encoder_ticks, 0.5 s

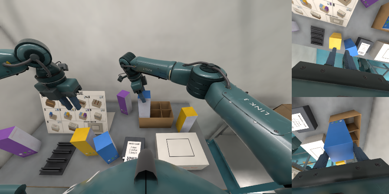R joints 91 -7 -93 52 -97 103 -33, 529 12 283, 1 -31 -95, 100 1 1, 69. L joints 103 69 -90 119 -80 98 -129, 382 294 353, 0 0 -100, 0 -100 0, 26. Torso joints 472. Base. Head 0 42. Camera 113 0 647, 74 0 -67, 0 -100 0
3082,1966,987,2636,943,3218,1674,69,3218,2828,1021,3398,1133,3164,578,26,472,0,0,2048,2048,2525

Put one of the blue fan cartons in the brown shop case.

2989,1948,935,2591,900,3128,1669,65,3218,2828,1021,3399,1133,3164,579,26,472,0,0,2048,2050,2525
